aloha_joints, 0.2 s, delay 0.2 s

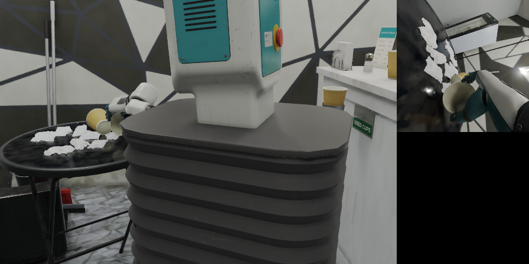R joints 11 15 91 -20 -40 0, 565 -406 779, 34 -55 -76, 94 14 32, 81, tips 16 -1 125, 24 96 126, 6 95 125, -10 41 59, -21 40 54. Torso joints 283. Base. Camera -236 624 1119, 41 -87 -29, -91 -42 -1
[0.199, 0.258, 1.595, -0.354, -0.693, 0.003, 0.84, 0.016, -0.001, 0.125, 0.024, 0.096, 0.126, 0.006, 0.095, 0.125, -0.010, 0.041, 0.059, -0.021, 0.040, 0.054, 0.283, 0.000, 0.000, 0.000]

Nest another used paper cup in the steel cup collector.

[0.270, 0.304, 1.673, -0.352, -0.856, 0.203, 0.69, 0.016, 0.004, 0.126, 0.023, 0.092, 0.127, 0.006, 0.094, 0.125, -0.010, 0.041, 0.059, -0.021, 0.041, 0.053, 0.283, 0.000, 0.000, 0.001]
